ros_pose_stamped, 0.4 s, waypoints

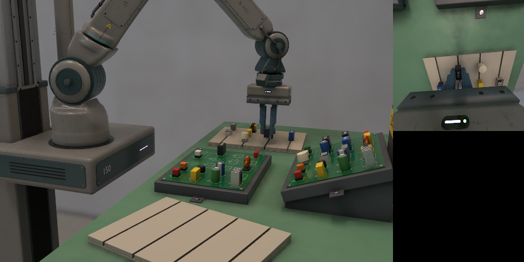R 507 203 51, -1 0 -100, -100 -3 1, 13. Camera 699 -937 327, -32 92 -24, 94 33 1
pose: {position: {x: 0.5066, y: 0.2027, z: 0.0509}, orientation: {x: 0.717, y: -0.697, z: -0.003, w: 0.001}}
gripper: {position: 0.0127}

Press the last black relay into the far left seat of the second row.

pose: {position: {x: 0.4920, y: 0.1330, z: 0.0994}, orientation: {x: 0.714, y: -0.700, z: -0.003, w: -0.001}}
gripper: {position: 0.0003}
